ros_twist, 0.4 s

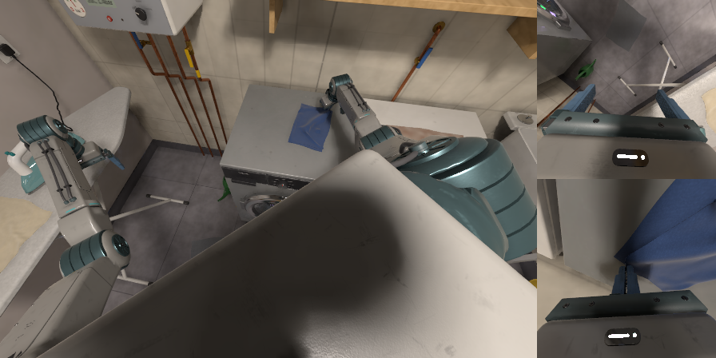R 609 -746 43, 31 -31 -90, 20 95 -26, 2. L 724 239 147, 0 0 -100, 0 100 0, 110. Camera 110 -40 744, 40 -27 -87, -56 -83 0

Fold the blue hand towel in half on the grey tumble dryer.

right_twist: {linear: {x: -0.001, y: 0.000, z: -0.001}, angular: {x: 0.00, y: -0.01, z: -0.01}}
right_gripper: {position: 0.000}
left_twist: {linear: {x: 0.000, y: 0.000, z: 0.000}, angular: {x: 0.00, y: 0.00, z: 0.00}}
left_gripper: {position: 0.110}
